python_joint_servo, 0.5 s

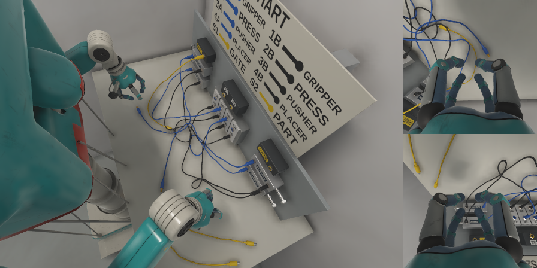R joints -10 22 -16 132 10 -91 -22, 334 -280 161, 44 1 -90, 63 71 31, 30, tips 0 -22 123, 22 0 123, 0 22 123, -22 0 123. L joints -21 -5 -18 134 -6 -100 21, 261 194 141, 26 -10 -96, -94 -27 -22, 30, tips 0 22 123, 22 0 123, 0 -21 123, -21 0 123. Torso joints 682. Base. Camera 237 -331 764, 26 40 -88, 91 -40 9
right.servo_j([-0.174, 0.390, -0.279, 2.303, 0.167, -1.583, -0.376])
right.gripper.move(0.030)
right.move_thumb(0.000, -0.022, 0.123)
right.move_index(0.022, 0.000, 0.123)
right.move_middle(0.000, 0.022, 0.123)
right.move_ring(-0.022, 0.000, 0.123)
left.servo_j([-0.372, -0.082, -0.315, 2.336, -0.099, -1.739, 0.366])
left.gripper.move(0.030)
left.move_thumb(0.000, 0.022, 0.123)
left.move_index(0.022, 0.000, 0.123)
left.move_middle(0.000, -0.021, 0.123)
left.move_ring(-0.021, 0.000, 0.123)
torso.move(0.682)
base.move(0.000, 0.000, 0.000)

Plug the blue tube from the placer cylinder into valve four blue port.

right.move_thumb(0.000, -0.022, 0.122)
right.move_middle(0.000, 0.022, 0.124)
left.servo_j([-0.314, -0.152, -0.254, 2.135, -0.236, -1.801, 0.825])
left.move_thumb(0.000, 0.023, 0.123)
left.move_middle(0.000, -0.022, 0.123)
left.move_ring(-0.022, 0.000, 0.123)
